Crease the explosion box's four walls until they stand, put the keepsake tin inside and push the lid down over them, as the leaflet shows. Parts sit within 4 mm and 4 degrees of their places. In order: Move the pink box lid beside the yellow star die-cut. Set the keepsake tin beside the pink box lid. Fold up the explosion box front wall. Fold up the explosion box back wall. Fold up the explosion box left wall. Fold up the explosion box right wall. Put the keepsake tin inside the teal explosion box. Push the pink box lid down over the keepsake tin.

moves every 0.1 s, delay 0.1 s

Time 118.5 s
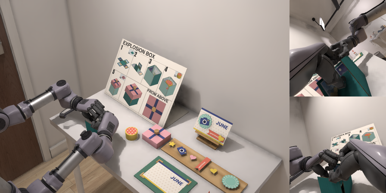C537 R449719514456540580560447560013t519511621i521535572m505543574r489540567l473537559e397722405 L450725514571558460459580543018t515493620i521465572m505456574r489460566l473462560e347706495

L497469505
L498469500
L499480499
hold
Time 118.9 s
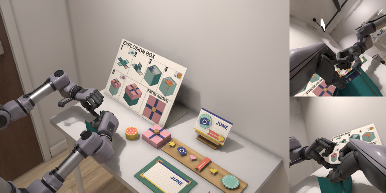C537 R449719514455540580560447560013t519511621i521535572m505543574r489540567l473537559e397722405 L449713516569558457459580543018t515494620i521465572m505456574r489460566l473462559e348705497

hold
hold
hold
hold
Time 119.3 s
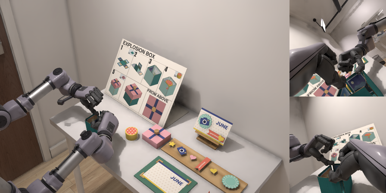C537 R449719514456540580560447560013t519511621i521535572m505543574r489540567l473537559e397722405 L449711516569558457459580543018t515494620i521465572m505456574r489460566l473462559e348705496

hold
hold
R499499500 L500486500
R499493500 L499474500
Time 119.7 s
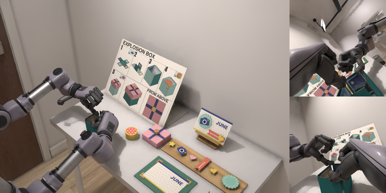C537 R449719514456540580560447560013t519511621i521535572m505543574r489540567l473537559e397722405 L449711516569558457459580543018t515494620i521465572m505456574r489460566l473462559e348705497

R499483501 L500479500
R500476501 L500492500
R501483501
R501493501
